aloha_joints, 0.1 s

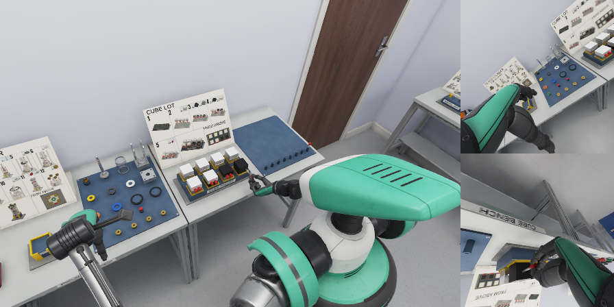R joints 54 51 -79 130 3 -57 -74, 490 -60 73, 100 7 -3, -6 51 -86, 2, tips 14 38 124, 24 58 125, 6 52 125, -10 43 56, -22 42 51. L joints 68 115 -41 96 112 -73 -11, 369 565 332, -1 0 -100, -100 1 1, 96, tips 15 12 123, 21 -106 124, 4 -106 125, -13 -107 122, -28 -104 102. Torso joints 229. Base. Camera -69 468 1017, 57 -39 -72, -52 -85 6
[1.190, 2.008, -0.718, 1.679, 1.957, -1.279, -0.195, 1.00, 0.015, 0.012, 0.123, 0.021, -0.106, 0.124, 0.004, -0.106, 0.125, -0.013, -0.107, 0.122, -0.028, -0.104, 0.102, 0.951, 0.882, -1.387, 2.264, 0.049, -1.002, -1.299, 0.02, 0.014, 0.038, 0.124, 0.024, 0.058, 0.125, 0.006, 0.052, 0.125, -0.010, 0.043, 0.056, -0.022, 0.042, 0.051, 0.229, 0.000, 0.000, 0.000]

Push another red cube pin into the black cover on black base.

[1.190, 2.008, -0.718, 1.679, 1.957, -1.279, -0.195, 1.00, 0.015, 0.012, 0.123, 0.021, -0.106, 0.124, 0.004, -0.106, 0.125, -0.013, -0.107, 0.122, -0.028, -0.104, 0.102, 0.965, 0.881, -1.384, 2.253, 0.080, -0.987, -1.313, 0.00, 0.016, 0.047, 0.121, 0.022, 0.049, 0.122, 0.007, 0.052, 0.125, -0.010, 0.043, 0.056, -0.022, 0.042, 0.051, 0.229, 0.000, 0.000, 0.000]
